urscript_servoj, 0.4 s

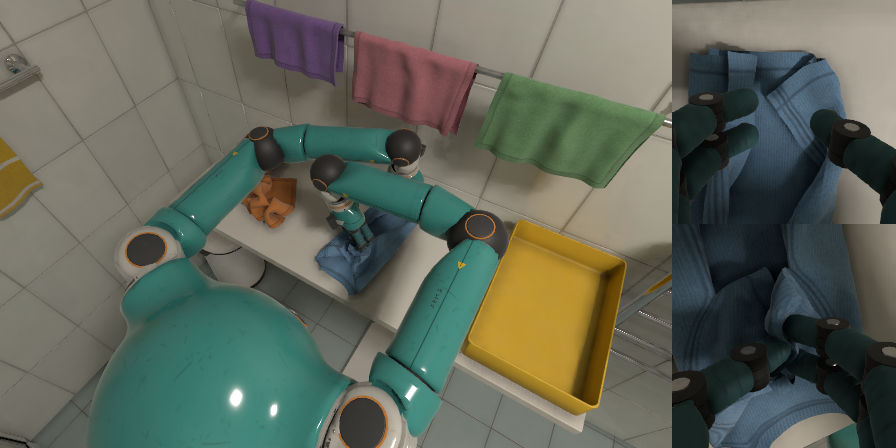R joints 127 32 -80 100 -85 99 19, 435 18 916, 14 -24 -96, -26 -95 20, 0, tips 0 -5 143, 12 8 146, -12 8 145. L joints 116 33 -67 79 -108 93 -23, 614 -11 935, 34 3 -94, -2 -100 -3, 30, tips 0 24 146, 12 -23 147, -12 -23 147. Torso joints 386. Base. Camera -10 -258 1667, 48 37 -79, 58 -81 -2
servoj([2.2099, 0.5518, -1.4010, 1.7480, -1.4772, 1.7296, 0.3339]) # right
rq_move(255) # right
set_thumb([0.000, -0.005, 0.143]) # right
set_index([0.012, 0.008, 0.146]) # right
set_middle([-0.012, 0.008, 0.145]) # right
servoj([2.0216, 0.5826, -1.1660, 1.3726, -1.8865, 1.6205, -0.3951]) # left
rq_move(194) # left
set_thumb([0.000, 0.024, 0.146]) # left
set_index([0.012, -0.023, 0.147]) # left
set_middle([-0.012, -0.023, 0.147]) # left
set_torso([0.386])
set_base([0.000, 0.000, 0.0000])

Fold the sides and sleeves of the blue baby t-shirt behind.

servoj([2.2181, 0.4965, -1.4129, 1.6977, -1.4835, 1.7323, 0.4136]) # right
set_thumb([0.000, 0.003, 0.139]) # right
set_index([0.012, 0.001, 0.143]) # right
set_middle([-0.012, 0.001, 0.143]) # right
set_middle([-0.012, -0.022, 0.147]) # left
